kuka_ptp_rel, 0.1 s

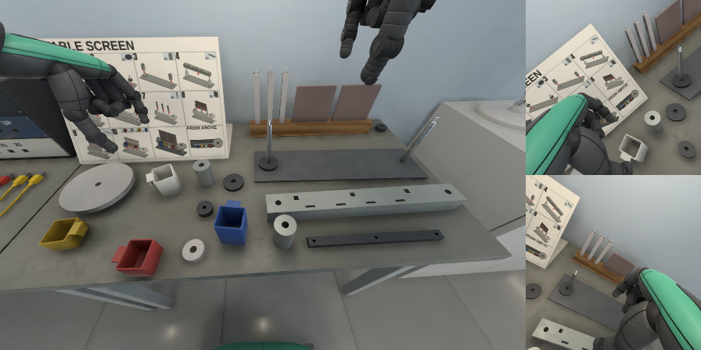R joints 141 47 -71 117 92 -102 73, 471 -102 302, 1 8 -100, 100 -4 0, 44, tips 15 5 125, 15 85 126, 6 43 74, -10 40 66, -21 39 59. L joints 106 77 -55 127 88 -82 43, 499 220 192, -2 -14 -99, -99 17 -1, 43, tips 15 -7 124, 15 -87 125, 6 -43 74, -10 -41 66, -21 -39 60. Torso joints 80. Base. Head 0 26. Camera 251 0 353, 67 0 -74, 0 -100 0

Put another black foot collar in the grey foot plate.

R: PTP_REL {A1 -0.65, A2 -1.51, A3 -0.67, A4 0.36, A5 -1.16, A6 1.29, A7 2.69}
R: GRIP(44.4)
R: SET_thumb({thumb_x 0.1, thumb_y 1.7, thumb_z 0.8})
R: SET_index({index_x -0.4, index_y 1.1, index_z 0.0})
L: PTP_REL {A1 0.04, A2 0.13, A3 0.10, A4 0.20, A5 0.08, A6 -0.03, A7 0.09}
L: GRIP(42.8)
